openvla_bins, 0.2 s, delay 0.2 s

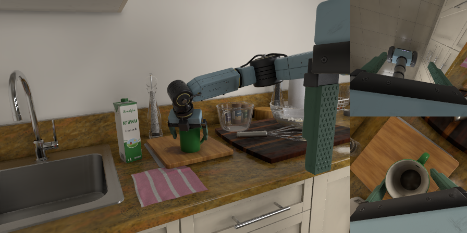R 57 74 854, 20 71 68, 96 1 -29, 110. L 145 47 137, 6 97 22, -36 -19 91, 110. Camera 343, -6 -97 -22

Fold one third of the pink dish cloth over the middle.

128 119 97 114 132 133 241 128 128 128 128 128 128 255
